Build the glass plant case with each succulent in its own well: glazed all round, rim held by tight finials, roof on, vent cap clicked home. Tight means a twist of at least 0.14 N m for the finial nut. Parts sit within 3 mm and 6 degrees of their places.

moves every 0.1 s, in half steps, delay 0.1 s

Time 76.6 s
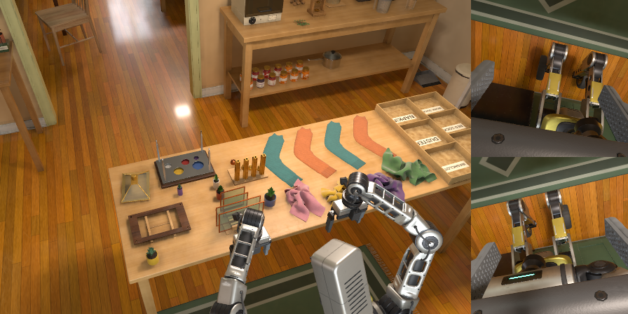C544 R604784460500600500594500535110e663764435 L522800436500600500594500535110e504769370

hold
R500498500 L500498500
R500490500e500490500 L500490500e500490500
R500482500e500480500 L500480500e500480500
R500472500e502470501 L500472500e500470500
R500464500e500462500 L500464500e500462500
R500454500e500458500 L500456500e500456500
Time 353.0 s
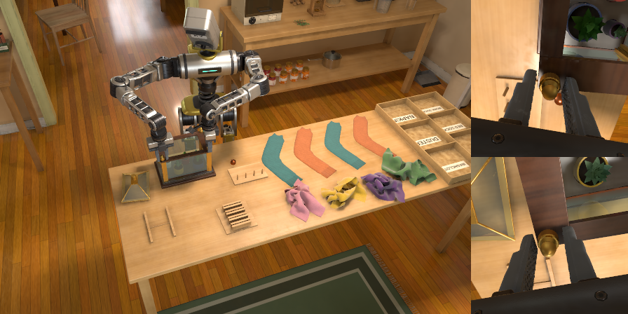C544 R427818575500600501593499537028e378757627 L479818593500600499480501598028e537756637

R500500500500392500500 L500500500500394502500e496488501
R500500500500392500500 L500500500500392502500
R500500500500394500500 L500500500500392500500
R500500500500394500500 L500500500500394500500e494488501
R500500500500392500500 L500500500500394500500
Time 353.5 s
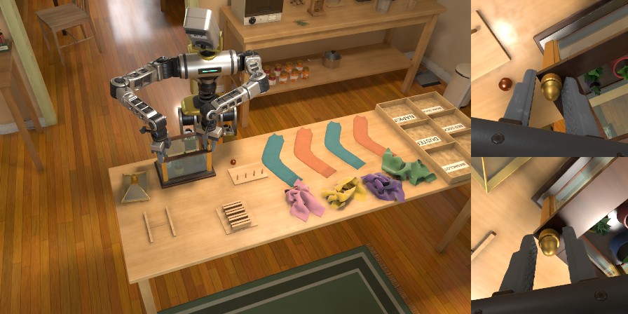C544 R427818575500600501520499598028e378758627 L480818593500600500407500537028e536754637

R500500500500392500500 L500498500500392500500
R500500500500394500500e500498500 L498500502500392500500e495486503
R500500500500394500500 L500500502500394500500
R500500500500392500500 L500500500500394500500
R500502500500392500500 L500500500500392500500e495486503
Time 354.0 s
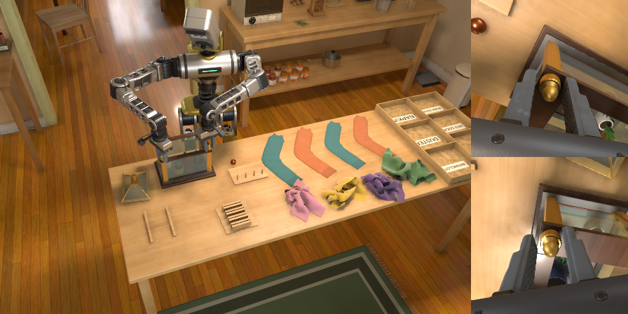C544 R427818574499600500423500564028e378759627 L479818594501600500423501436028e535750638

R500500500500392500500 L500500500500392500500
R500498500500394500500 L500500500500394500500e493482506
R500500500500416500500 L500500500500416500500
R500502500500458500500 L500500500500458500500
L500500500
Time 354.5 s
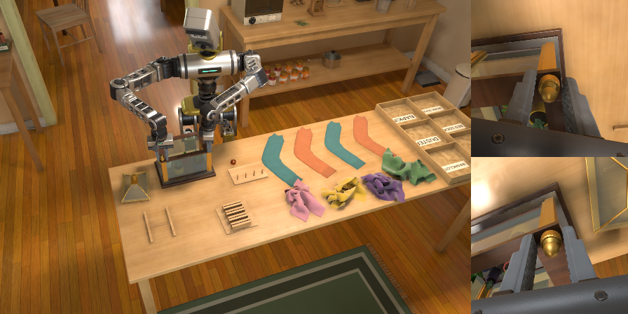C544 R427818575500600500403500478028e377760627 L480818593500600501505501400028e533747638

R500500500
hold
R500500500500500500472 L498500500500500500472
hold
L500500500
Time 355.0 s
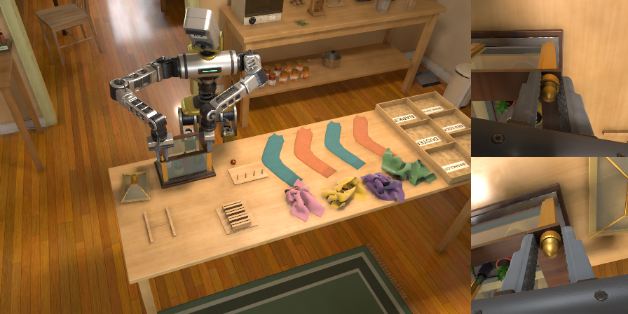C544 R427819574500600499404499473020e377760627 L479818594500600501510501400019e533747638

hold
R502500500500524500500 L500500500500524500500
R502500500500566500500e502492500 L500500500500566500500
R502500500500596500500 L500500500500596502500
R502500500500606500500 L500500500500606502500
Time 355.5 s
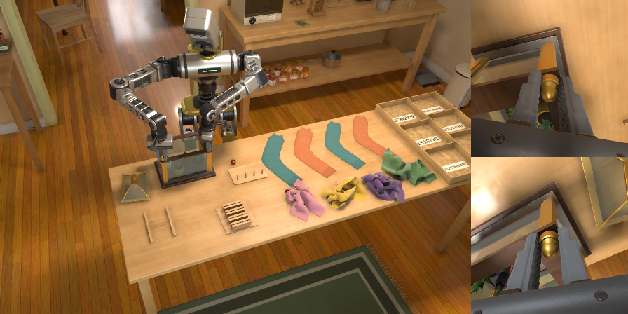C544 R427819574499600500400499503019e377760627 L479818593501600501479501402019e533747638

R502500500500608500500 L500500500500608500500e506510499
R502500500500608500500 L500500502500608500500
R502500500500608500500 L500500502500606500500
R502500500500608500500e502492500 L500500502502606500500e504512499
R502500500500608500500 L502500502502608500500
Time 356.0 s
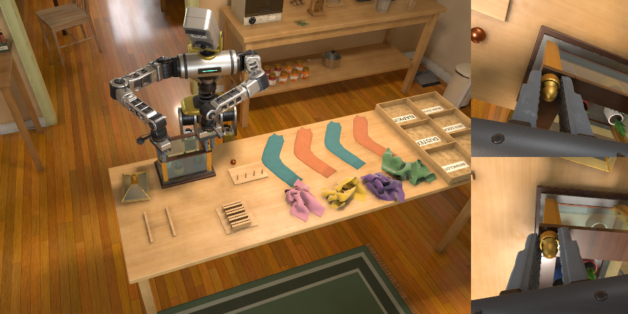C544 R426819575499600500447499585019e377759627 L479818593500600500407500463019e535751637

R502500500500608500500 L502500502500608500500
R504500499500608500500 L502500502500608500500e504510497
R504500499500608500500 L502500502500608500500
R504500499500608500500 L502500502500608498500
R504500499498608500500e500490502 L502500502500608498500e502504500
